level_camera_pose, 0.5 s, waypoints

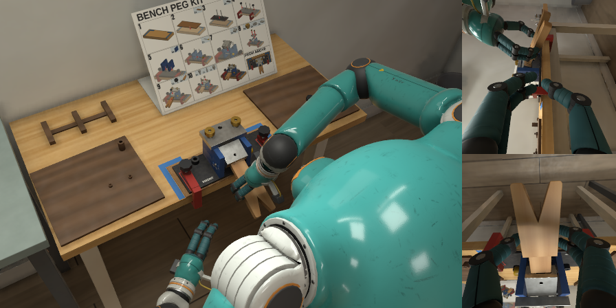R 80 902 675, -18 94 31, -85 1 -52, 54, tips 0 -36 145, 12 35 146, -12 35 147. L -24 922 559, 35 -1 94, -1 100 1, 6, tips 0 12 145, 12 -11 147, -12 -11 147. Base. Camera 934, 2 75 66, 100 -3 0
R520726419482594531415501448054t500500500i500500500m500500500 L494730390535499594499600501006t500500500i500500500m500500500 B500500500

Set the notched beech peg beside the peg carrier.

R518724421482594531415501448039t500524493i500481496m500481496 L494730390535499594499600501007
